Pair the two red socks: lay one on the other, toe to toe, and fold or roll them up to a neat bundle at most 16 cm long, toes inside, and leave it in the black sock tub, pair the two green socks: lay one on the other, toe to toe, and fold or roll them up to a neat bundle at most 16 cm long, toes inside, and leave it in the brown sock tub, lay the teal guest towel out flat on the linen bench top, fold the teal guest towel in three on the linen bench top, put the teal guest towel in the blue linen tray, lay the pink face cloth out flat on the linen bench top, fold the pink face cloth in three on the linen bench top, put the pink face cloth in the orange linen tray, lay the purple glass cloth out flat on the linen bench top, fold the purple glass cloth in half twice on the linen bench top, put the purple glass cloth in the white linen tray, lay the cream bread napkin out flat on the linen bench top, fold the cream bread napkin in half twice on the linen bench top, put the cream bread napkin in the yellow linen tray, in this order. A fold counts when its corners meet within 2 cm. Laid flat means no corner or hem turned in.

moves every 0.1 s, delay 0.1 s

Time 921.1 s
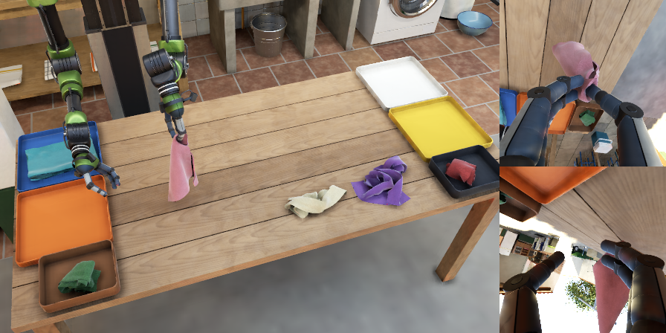C548 R369816512566557451534535587050t500466646i512532647m488533647e311773635 L435761521505599486551485415004t500511645i512493647m488488646e420760614

hold
hold
hold
hold
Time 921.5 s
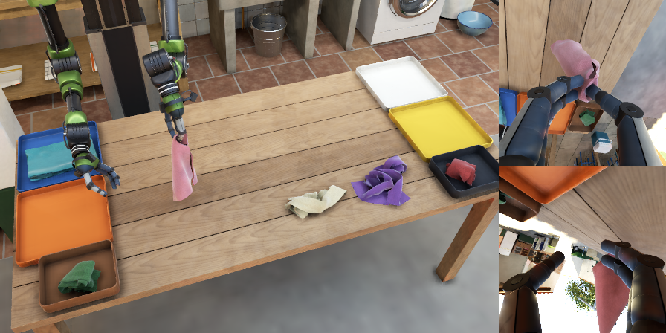C548 R369816512566557451534535587050t500466646i512532647m488533647e311773635 L435761521505599486551485415004t500511645i512493647m488488646e420760614

hold
hold
hold
hold
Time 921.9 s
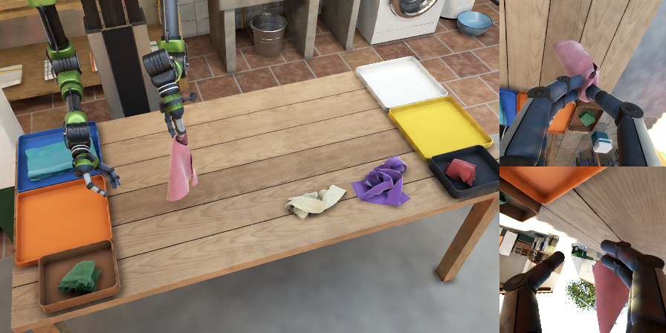C548 R369816512566557451534535587050t500466646i512532647m488533647e311773635 L435761521505599486551485415004t500511645i512493647m488488646e420760614

hold
hold
hold
hold
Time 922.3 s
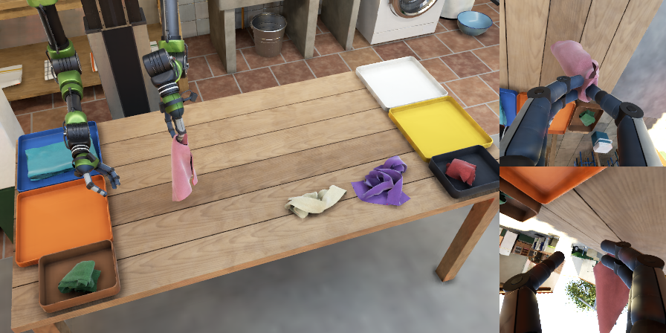C548 R369816512566557451534535587050t500466646i512532647m488533647e311773635 L435761521505599486551485415004t500511645i512493647m488488646e420760614

hold
hold
hold
hold
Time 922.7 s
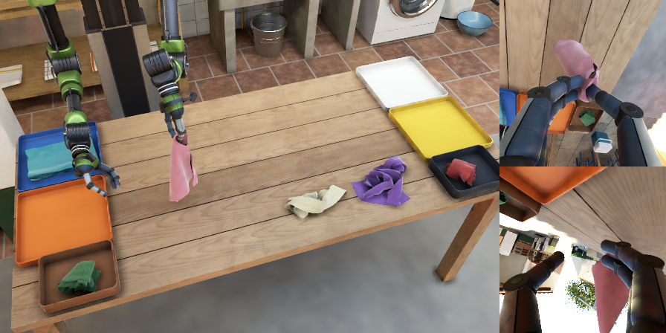C548 R369816512566557451534535587050t500466646i512532647m488533647e311773635 L435761521505599486551485415004t500511645i512493647m488488646e420760614

hold
hold
hold
hold
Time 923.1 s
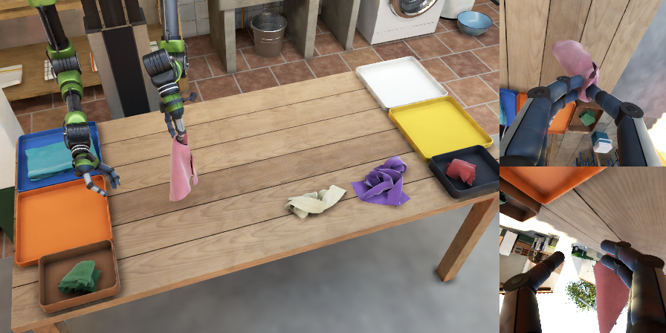C548 R369816512566557451534535587050t500466646i512532647m488533647e311773635 L435761521505599486551485415004t500511645i512493647m488488646e420760614

hold
hold
hold
hold
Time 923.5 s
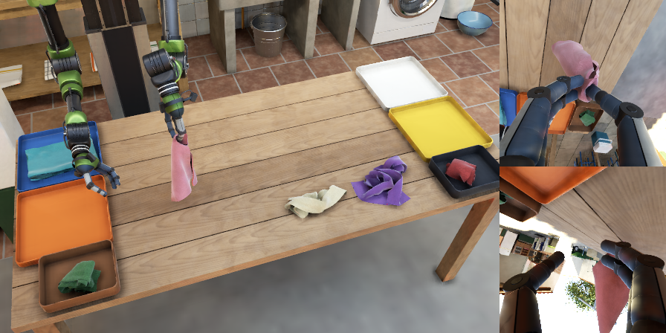C548 R369816512566557451534535587050t500466646i512532647m488533647e311773635 L435761521505599486551485415004t500511645i512493647m488488646e420760614

hold
hold
hold
hold
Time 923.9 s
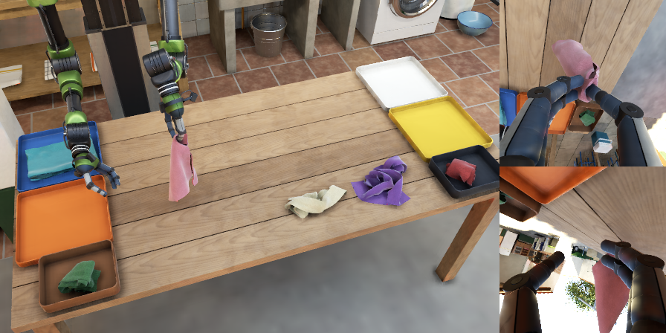C548 R369816512566557451534535587050t500466646i512532647m488533647e311773635 L435761521505599486551485415004t500511645i512493647m488488646e420760614

hold
hold
hold
hold
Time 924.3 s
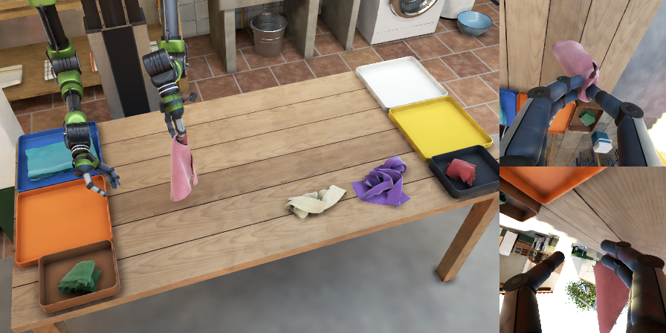C548 R369816512566557451534535587050t500466646i512532647m488533647e311773635 L435761521505599486551485415004t500511645i512493647m488488646e420760614

hold
hold
hold
hold
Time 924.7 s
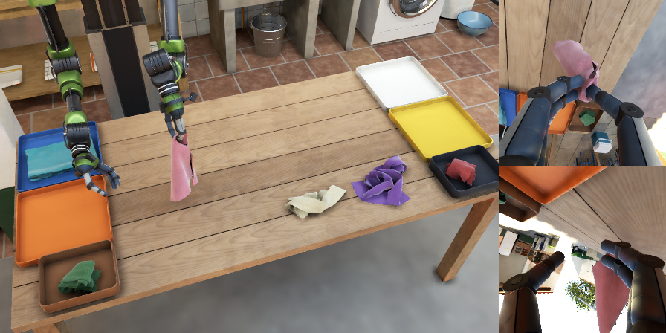C548 R369816512566557451534535587050t500466646i512532647m488533647e311773635 L435761521505599486551485415004t500511645i512493647m488488646e420760614

hold
hold
hold
hold
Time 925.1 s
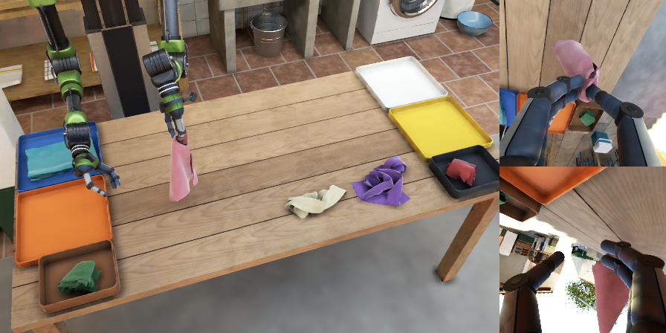C548 R369816512566557451534535587050t500466646i512532647m488533647e311773635 L435761521505599486551485415004t500511645i512493647m488488646e420760614

hold
hold
hold
hold
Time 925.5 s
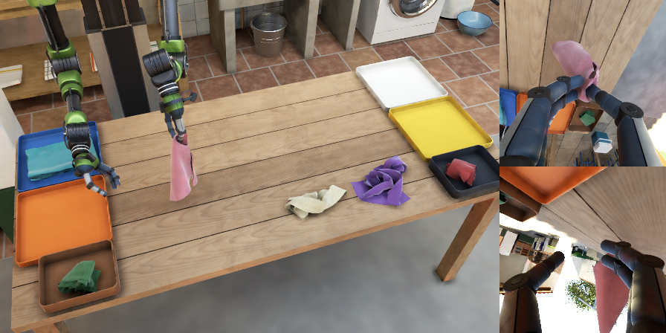C548 R369816512566557451534535587050t500466646i512532647m488533647e311773635 L435761521505599486551485415004t500511645i512493647m488488646e420760614

hold
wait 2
R500495501e501494498 L500495502e500494501
R500488501e501487498 L500488502e500487501
R500478501e500479499 L500478502e500479500
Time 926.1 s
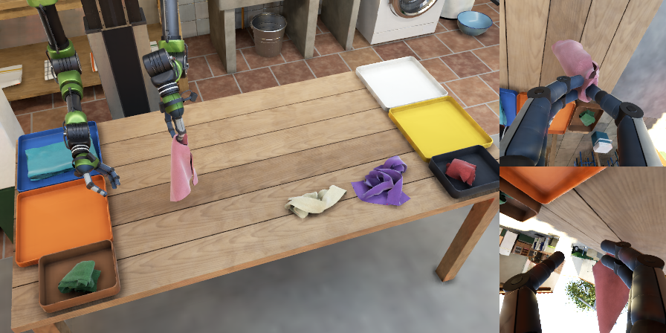C548 R369816512566557451534535587050t500466646i512532647m488533647e311773635 L435761521505599486551485415004t500511645i512493647m488488646e420759614

R500470501e500475499 L500470501e500473498
R500467501e500473500 L500467501e500471497
R500468501e500472500 L500468501e500471497
R500470501e500472499 L500470501e500472499
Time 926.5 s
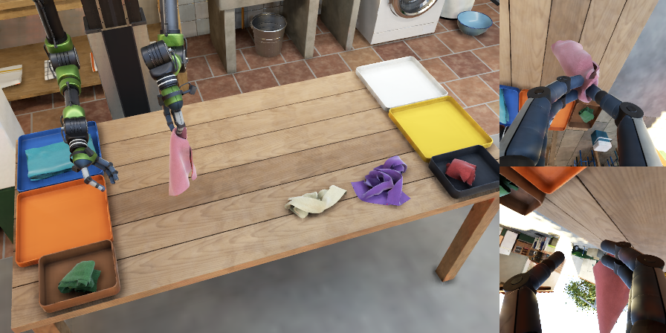C548 R369808511566557451534535587050t500466646i512532647m488533647e311766635 L435753521505599486551485415004t500511645i512493647m488488646e420752614

R500472501e500472499 L500471501e500472500
R500473501e500472499 L500472501e500472500
R500477501e501472498 L500477501e500473502
R500484501 L500485502
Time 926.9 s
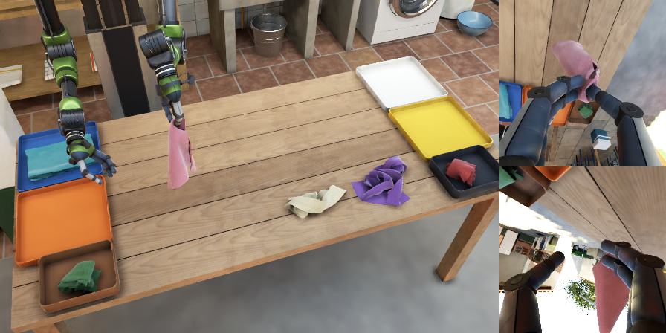C548 R369799511566557451534535587050t500466646i512532647m488533647e311757635 L435744521505599486551485415004t500511645i512493647m488488646e420743613

L500492502
hold
hold
hold
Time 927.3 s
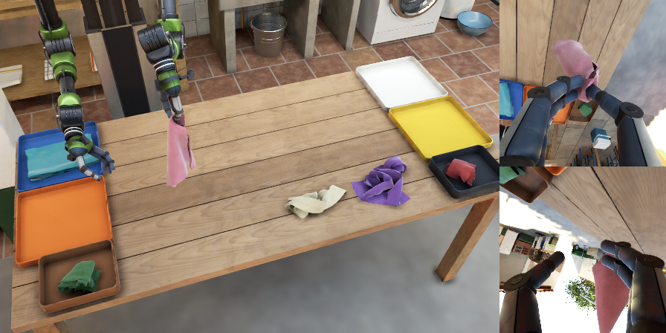C548 R369795512566557451534535587050t500466646i512532647m488533647e311752635 L435740522505599486551485415004t500511645i512493647m488488646e420739614

hold
hold
hold
hold
hold
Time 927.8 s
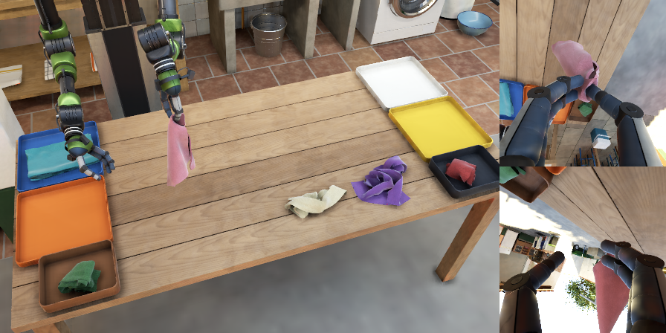C548 R369795511566557451534535587050t500466646i512532647m488533647e311752635 L435740521505599486551485415004t500511645i512493647m488488646e420739614

hold
hold
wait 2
R504503507502500499500t500495500i500505500m500505500 L496501501499497503500
R509507513505499498500 L492502501499492506500
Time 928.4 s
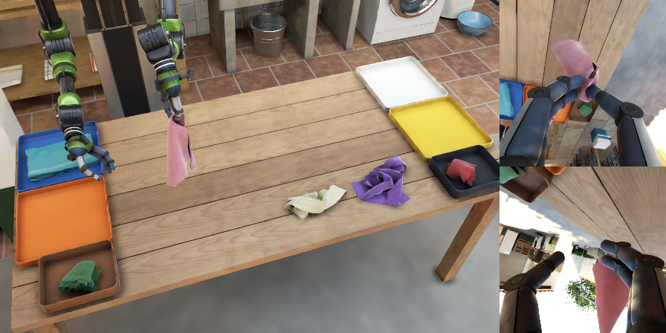C548 R369795511566557451534535587050t500466646i512532647m488533647e311752635 L435740521505599486551485415004t500511645i512493647m488488646e420739614

R515511520508499497500m500504500 L488504500499487509500
R518514525510500496500t500499500 L485504499498483511500
R519516528511501496500 L483504498498481512500
R518517528511501496500 L483504497497480512500
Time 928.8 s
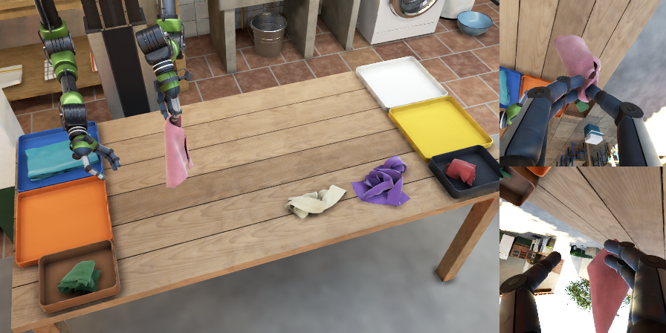C548 R372798517568559456535528590059t500461646i512537647m488537647e310752636 L432741521498599485562489422003t500511645i512493646m488488646e420738614

R516516527510502497500 L484504496497479512500
R514515526509503497500 L485504496497478512500
R512513525509504497500 L486503495497478512500
R510511524508505497500 L487502495496478511500
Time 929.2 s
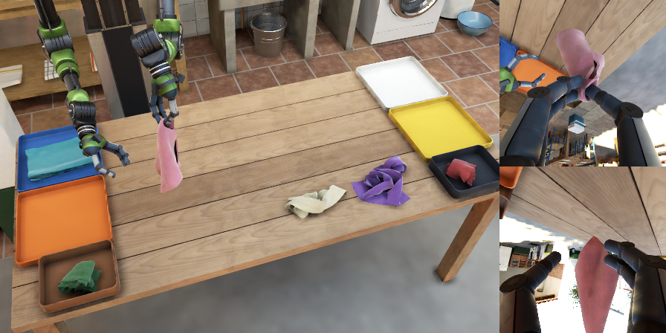C548 R378804525569561461537516591059t500461646i512537647m488538647e309752638 L426743519489597480579496439003t500511645i512493646m488488646e418738613

R509510522507506497500 L488502495496478510500
R508508521505506497500 L489502495496478510500
R507506519504507497500 L490502494496478509500
R506505518503507497500 L491501493495477509500
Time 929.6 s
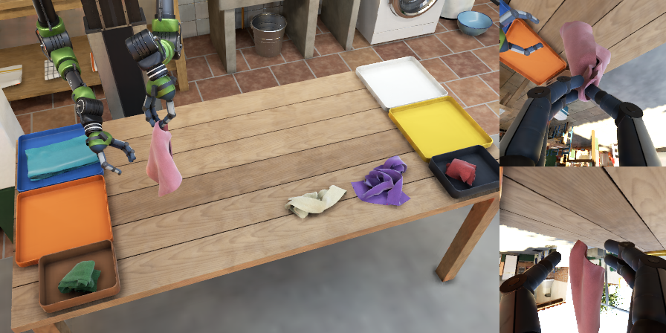C548 R381807532569562462543507590059t500461646i512537647m488538647e306751641 L422744517483595472591504460003t500511645i512493646m488488646e417737612

R505504517502507497500 L493501493495477508500
R504502515501507496500 L494500493494477507500
R503499513499508496500 L495500493494477507500
R502497512498508495500 L496500493494477507500
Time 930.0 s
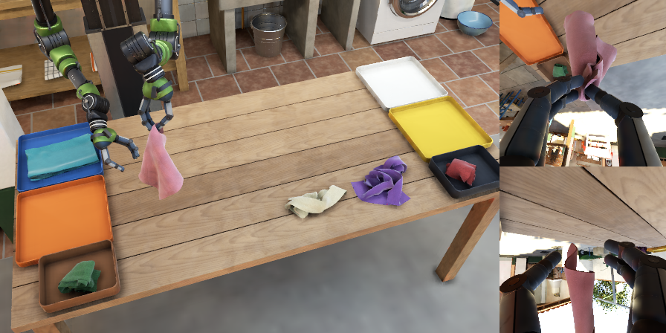C548 R382809537568560458551503586059t500461646i512537647m488538647e303751642 L420744514483591463598512483003t500511645i512493646m488488646e416737612

R502495511497508495500 L498500493494477506500
R502493510496508494500 L499499494493477505500
R502491509495507494500 L500498494493477505500
R502489509494507493500 L501498495492477504500
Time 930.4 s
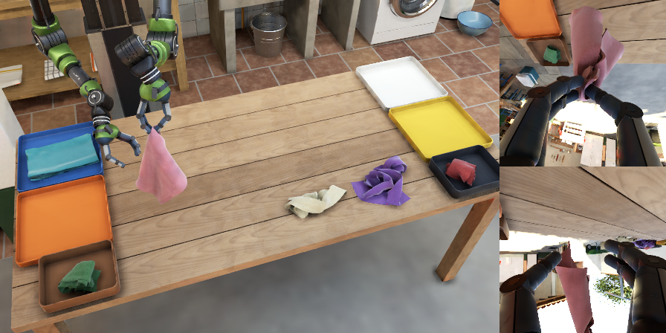C548 R383808541567556451558502581059t500461646i512537647m488538647e300750643 L419745511488587452598518508003t500511645i512493646m488489646e414736611

R502486509492506492500 L502498495492477504500
R502483509491506491500 L503498496492477503500
R503481509491505491500 L505497497492477503500
R503480509490504490500 L506497497492477502500
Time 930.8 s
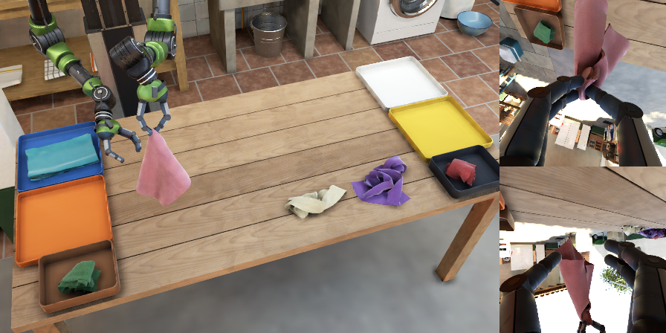C548 R383804543567546442564503576059t500461646i512537647m488538647e297750644 L419744509497582443592524531002t500511645i512494646m488489646e413736611

R503482509491503491500 L505497498493480502500
R503485508493502493500 L504497499494485501500
R502490505 L502498501496491501500
R501494503
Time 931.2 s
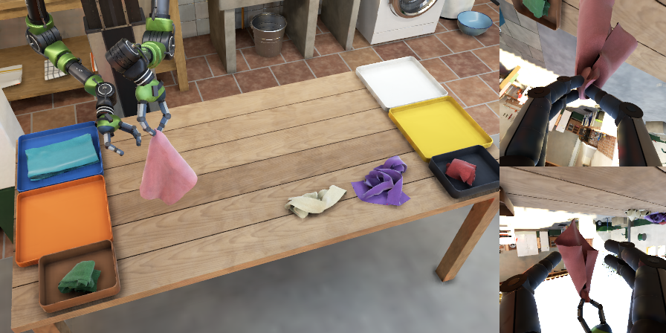C548 R384798545568534435568503573059t500461646i512537647m488538647e294749644 L421743508509577437583529548002t500511645i512494646m488489646e411736610

R500497502499500499500
L501499501500499500500
hold
hold
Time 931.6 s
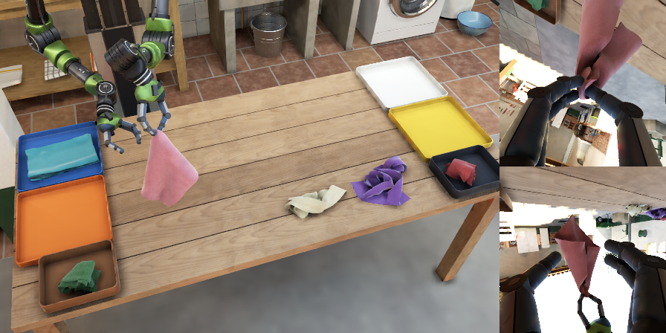C548 R384796546569531435568503573059t500461646i512537647m488538647e293749644 L421743508511576436581530551002t500511645i512494646m488489646e411736610

hold
hold
hold
hold
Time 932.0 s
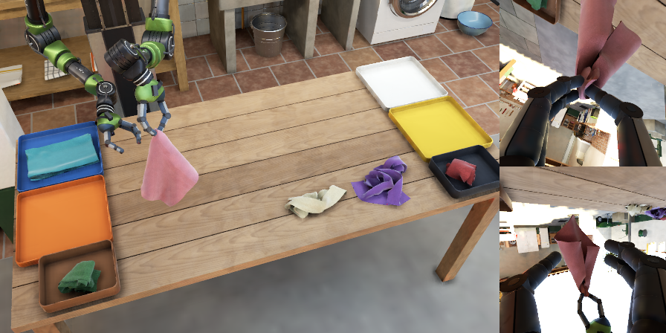C548 R384796546569531435568503573059t500461646i512537647m488538647e293749644 L422743508512576437580530551002t500511645i512494646m488489646e411735610

hold
hold
hold
hold
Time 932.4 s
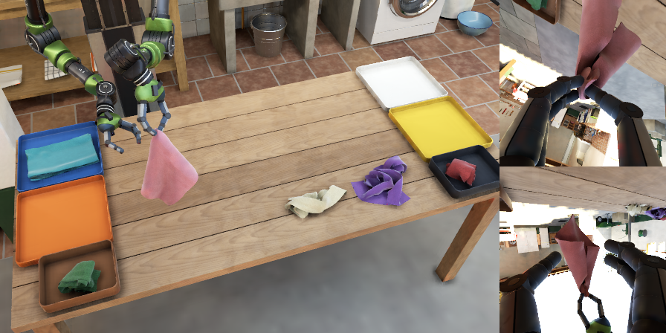C548 R384796546569531435568503573059t500461646i512537647m488538647e293749644 L422743508512576437580530551002t500511645i512494646m488489646e411735610

hold
hold
hold
hold
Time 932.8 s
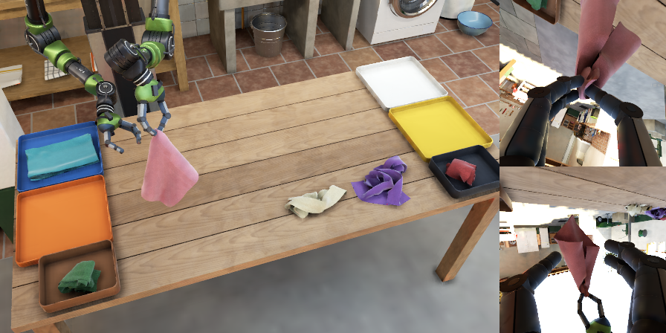C548 R384796546569531435568503573059t500461646i512537647m488538647e293749644 L422743508512576437580530551002t500511645i512494646m488489646e411735610

hold
hold
hold
hold
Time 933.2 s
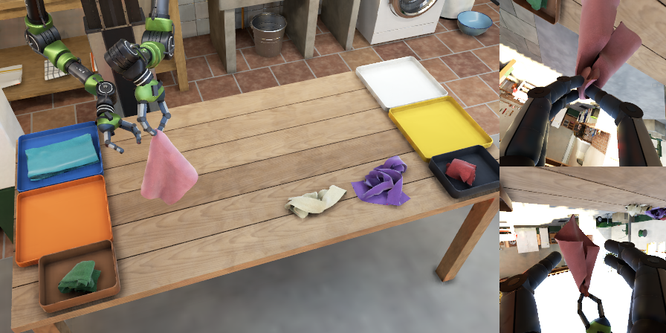C548 R384796546569531435568503573059t500461646i512537647m488538647e293749644 L422743508512576437580530551002t500511645i512494646m488489646e411735610

hold
hold
hold
hold
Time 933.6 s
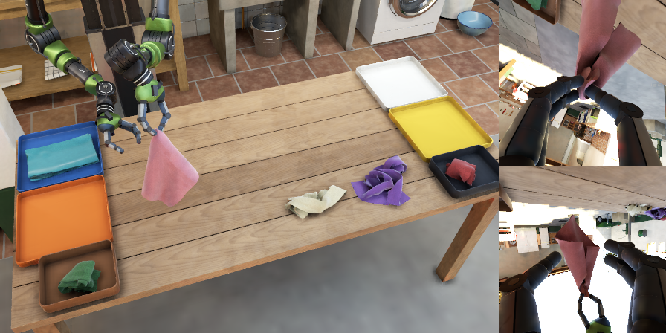C548 R384796546569531435568503573059t500461646i512537647m488538647e293749644 L422743508512576437580530551002t500511645i512494646m488489646e411735610

hold
hold
hold
hold
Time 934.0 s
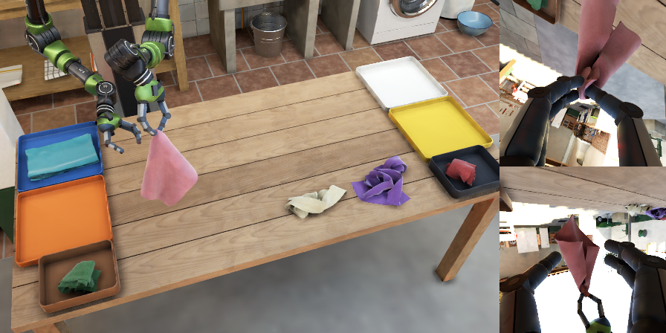C548 R384796546569531435568503573059t500461646i512537647m488538647e293749644 L422743508512576437580530551002t500511645i512494646m488489646e411735610

hold
hold
hold
hold
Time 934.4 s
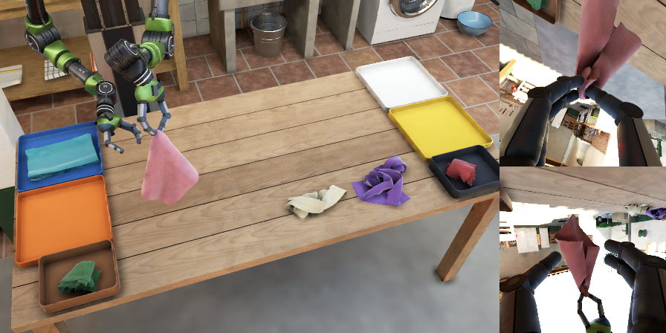C548 R384796546569531435568503573059t500461646i512537647m488538647e293749644 L422743508512576437580530551002t500511645i512494646m488489646e411735610

hold
hold
hold
hold
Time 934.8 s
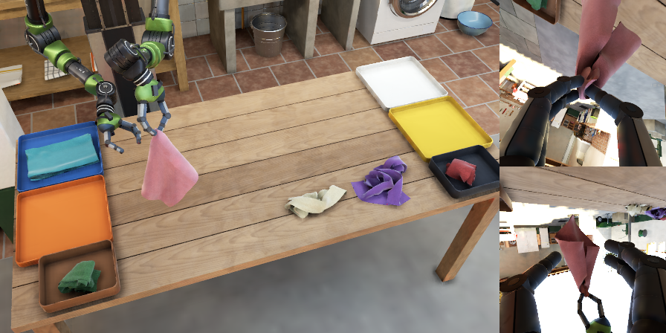C548 R384796546569531435568503573059t500461646i512537647m488538647e293749644 L422743508512576437580530551002t500511645i512494646m488489646e411735610

hold
hold
hold
hold
hold
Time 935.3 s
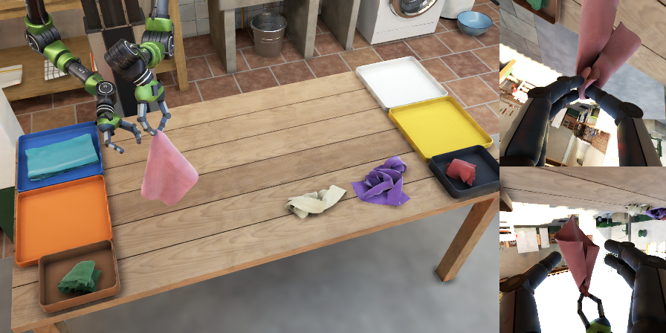C548 R384796546569531435568503573059t500461646i512537647m488538647e293749644 L422743508512576437580530551002t500511645i512494646m488489646e411735610

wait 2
Rt500501500i500499500m500499500 L500498502
R500498503501500498500t500503500i500498500m500498500 L500494504499500500500
R499498503503499495500t500506499i500495500m500495500 L499490506
R501498500507499490500t500502500i500498500m500498500 L499490506
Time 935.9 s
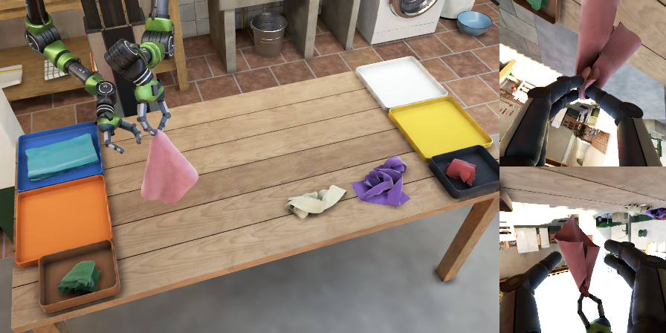C548 R384796546569531435568503573058t500462646i512537647m488537647e293749644 L422743508512576437580530551002t500511645i512494646m488489646e411735610

R502499496510498485500t500499500i500501500 L499491504499500500500
R504499492511498482500i500502500m500501500 L500493502498500499500
R505499490512497480500 L500494501
R506500490511497480500 L501495501
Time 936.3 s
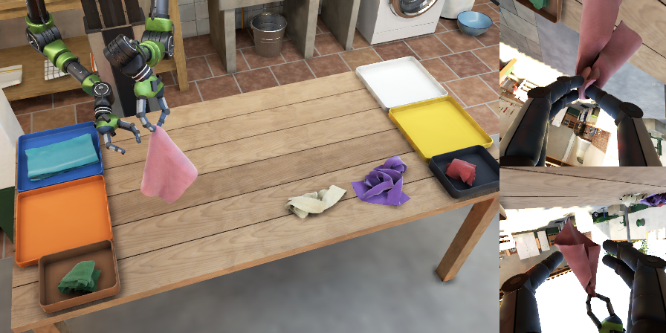C548 R385796545574527439566486574054t500464645i512535647m488535647e294749646 L421740509512576436580531551002t500511645i512494646m488489646e411736610

R506499490511497479500 L500495501499500500500
R506499490511497479500 L500494501499500500500
R506500490510497479500 L500494501498500500500
R506500490509497479500 L500495501
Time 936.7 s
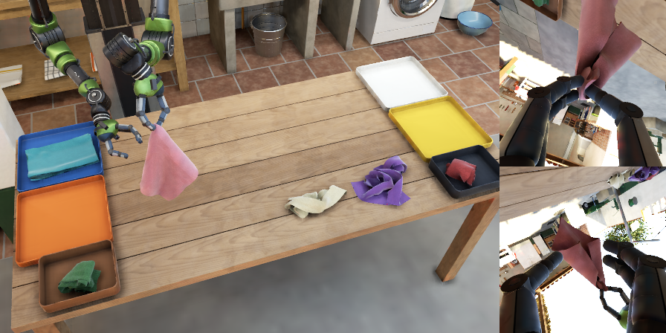C548 R387796541581517444558463573055t500463645i512536647m488535647e298750646 L421739509512575435581531550002t500511645i512494646m488489646e411735610

R506500490509497478500 L501495501
R506500490509497478500 L501495501499501499500
R506500490508497478500 L501495501
R506500491507497480500 L500495501498500500500
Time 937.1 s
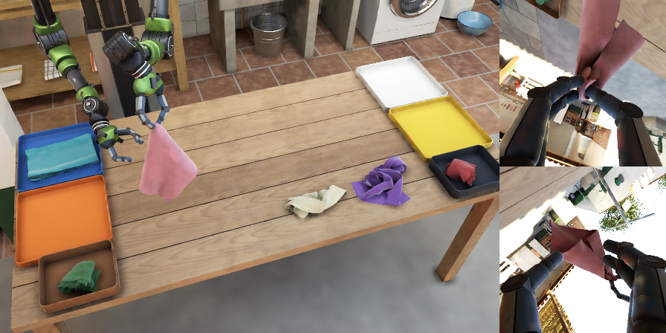C548 R389796538585502448544442569055t500463645i512536647m488535647e303751644 L421737509512574434581531550002t500511645i512494646m488489646e411735610

R507500493507497481500 L500496501498500500500
R508500493507497481500 L500496501
R508500492506497480500 L500495501
R508500491506497479500 L500495501499500500500
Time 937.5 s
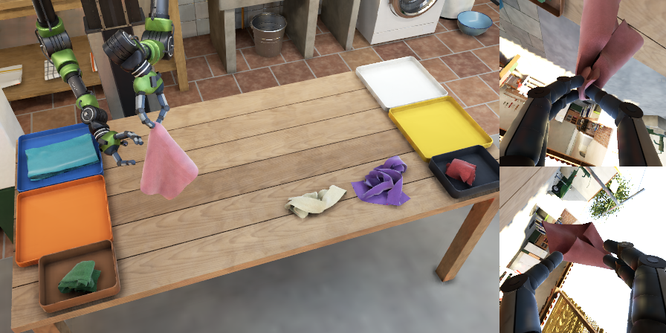C548 R391795535586487450527429565055t500463645i512536647m488535647e306752640 L421736508512573432581532549002t500511645i512494646m488489646e411736610

R508501491506498478500 L501495501
R509500490506498478500 L501495501499500499500
R509500490506498477500 L501495501498500499500
R509500491506498477500 L500494501
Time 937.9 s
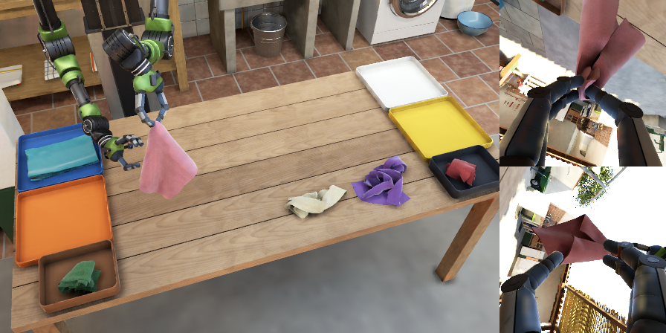C548 R394795532582470451507420560055t500463645i512536647m488535647e311752633 L422735508512572432581532549002t500511645i512494646m488489646e410735610

R510500491507498477500 L500495502
R510500491507498478500 L500494502499500500500
R511499491507499478500 L500494501498500500500
R512499491507500478500 L500494501
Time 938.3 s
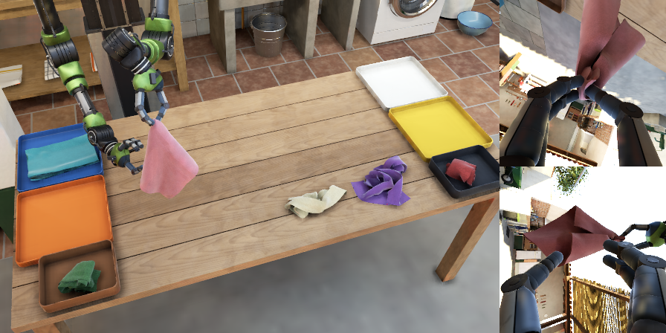C548 R397795528573454450484417553055t500463645i512536647m488535647e317752623 L422733508513571431582532548002t500511645i512494646m488489646e410735610

R512499490507501478500e533488458 L500494501
R511499491506501480500 L500494501499500499500
R509499493505502484500
R506499496504501489500 L500497501
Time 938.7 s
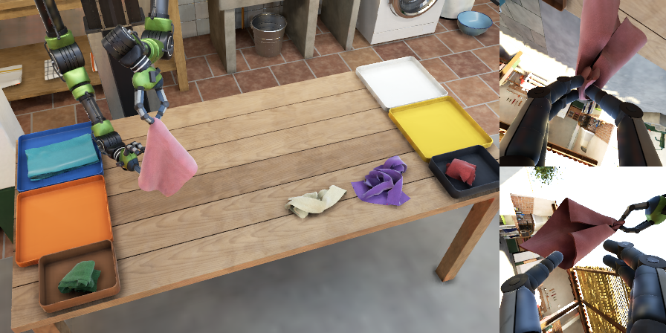C548 R400795525560442446464419547055t500463645i512536647m488535647e326749611 L422731508513570430582533548002t500511645i512494646m488489646e410735610

L500498501499500500500
R501498500
L500498502
hold
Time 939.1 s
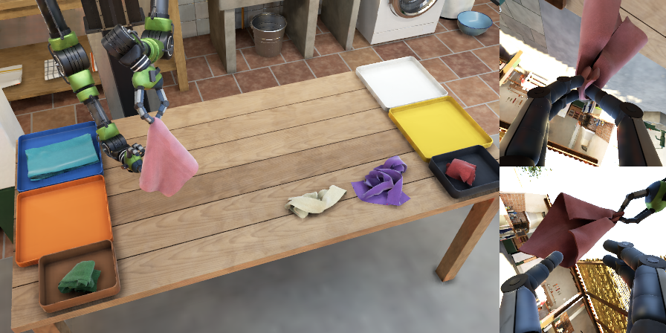C548 R402795523554438443457421544055t500463645i512536647m488535647e332747605 L422731508513569429582533547002t500511645i512494646m488489646e410735610

hold
hold
hold
hold
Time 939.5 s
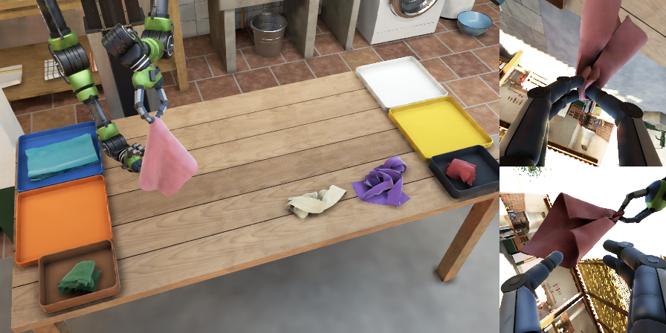C548 R402795523554438443457421544055t500463645i512536647m488535647e332747605 L422731508513569429582533547002t500511645i512494646m488489646e410735610

hold
hold
hold
hold
hold
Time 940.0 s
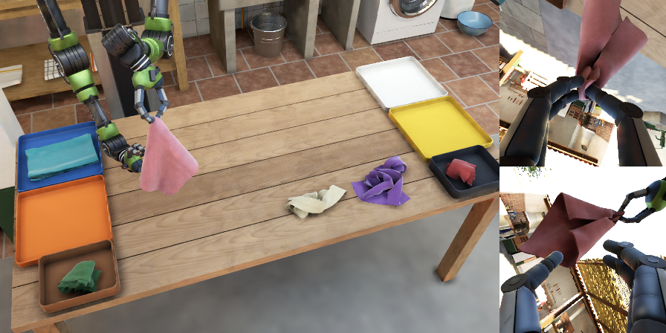C548 R402794523554438443457421544055t500463645i512536647m488535647e332747605 L422731508513569429582533547002t500511645i512494646m488489646e410735610

hold
hold
hold
hold
hold
